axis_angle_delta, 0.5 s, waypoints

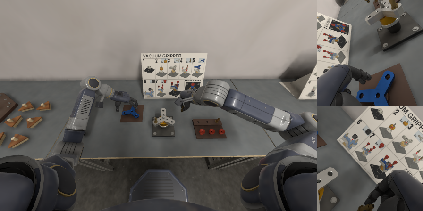R 442 -129 144, -1 0 -100, 96 27 -1, 1, tips 15 35 124, 16 57 125, 7 45 63, -10 43 56, -22 41 51. L 495 196 60, 0 0 -100, -26 96 0, 96, tips 15 10 124, 23 -103 125, 6 -103 126, -10 -40 66, -22 -39 60. Base. Head 0 52. Camera 109 0 588, 61 0 -79, 0 -100 0

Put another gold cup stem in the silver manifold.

right position: 0.8 9.6 1.4; rotation: -0.11 0.99 0.02 0.3; gripper: 0.0; thumb: 0.1 1.1 -0.4; index: 0.2 -1.1 -0.4; middle: 0.0 0.0 0.0; ring: 0.0 0.0 0.0; little: 0.0 0.0 0.0
left position: 0.0 0.1 0.0; rotation: -0.99 -0.14 0.07 0.1; thumb: 0.0 0.0 0.0; index: 0.0 0.0 0.0; middle: 0.0 -0.1 0.0; ring: 0.0 0.0 0.0; little: 0.0 0.0 0.0
base: 0.0 0.0 0.0
